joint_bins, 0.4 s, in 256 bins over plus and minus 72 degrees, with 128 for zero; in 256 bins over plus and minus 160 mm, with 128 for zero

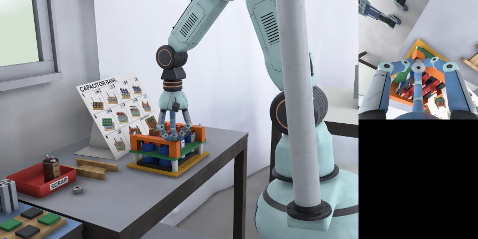R joints 4 7 124 1 41 -11, 360 -29 132, 0 0 -100, 100 9 0, 23, tips 0 -19 146, 17 11 145, -17 9 146. Torso joints 270. Base. Camera -218 948 493, 48 -84 -26, -87 -49 -2

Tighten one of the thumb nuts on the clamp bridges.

128 128 128 128 128 219 15 128 128 128 128 128 128 128 128 128 128 128 128 128
